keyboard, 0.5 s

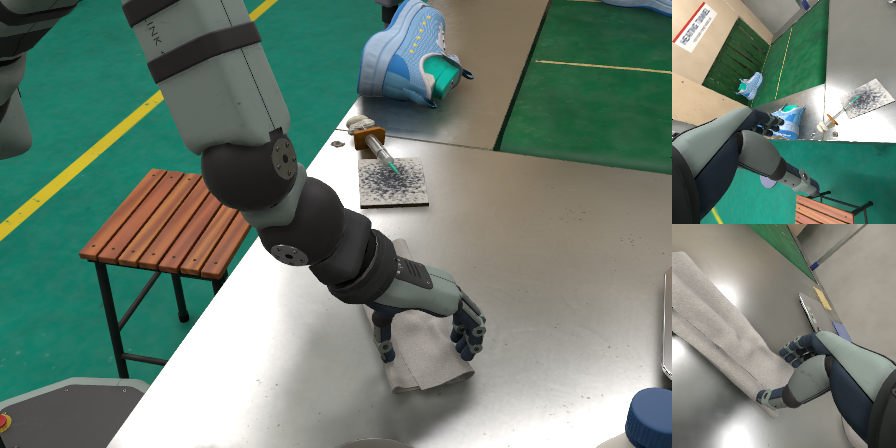R 59 519 525, 6 100 1, 98 -6 19, 56, tips 12 5 104, 18 73 105, 3 74 105, -10 74 102. L -108 307 941, 0 100 0, -90 0 -43, 81, tips 13 10 103, 18 -89 104, 3 -89 105, -11 -90 102. Camera 543, -3 58 81, 100 5 0

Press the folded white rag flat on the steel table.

R> f4
